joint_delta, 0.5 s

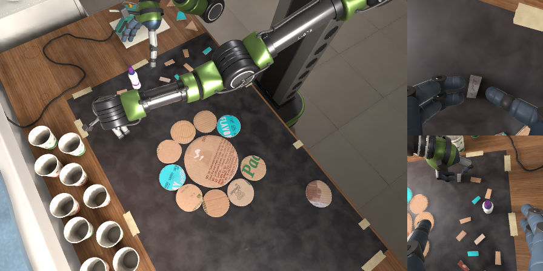R joints -6 20 126 47 -104 110, 577 -83 184, 50 14 -85, 8 -99 -11, 126, tips 0 -75 145, 12 74 146, -12 74 146. L joints -11 54 38 40 -77 105, 756 12 10, 3 -4 -100, 15 -99 5, 27, tips 0 22 129, 12 -21 130, -12 -21 130. Torso joints 458. Camera 724 467 831, -23 -30 -93, -84 55 3

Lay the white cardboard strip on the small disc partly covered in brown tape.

R501500500501500500500t500500500i500500500m500500500 L499521446502516487500t500500500i500500500m500500500
